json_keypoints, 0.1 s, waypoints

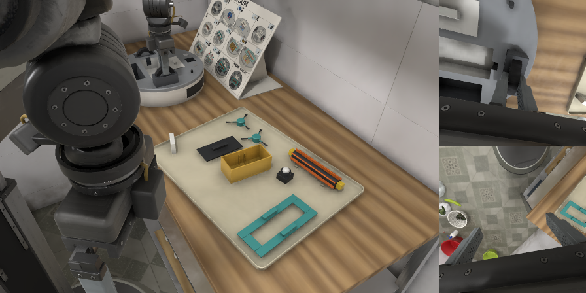R 348 -168 335, 0 0 -100, 0 100 0, 110. L 139 629 122, 0 0 -100, 57 -82 0, 16. Base. Camera 478 -370 668, -12 76 -64, 99 16 0
{"right": {"points": [348.3, -167.9, 455.5, 348.4, -232.7, 335.4, 348.4, -102.7, 335.6]}, "left": {"points": [139.0, 629.4, 242.2, 149.7, 614.4, 122.2, 128.8, 644.1, 122.1]}, "base": [0.0, 0.0, 0.000]}

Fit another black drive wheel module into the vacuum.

{"right": {"points": [348.3, -168.2, 455.4, 348.5, -233.0, 335.3, 348.5, -103.0, 335.5]}, "left": {"points": [139.8, 629.1, 221.3, 146.0, 621.0, 101.3, 134.2, 637.2, 101.3]}}
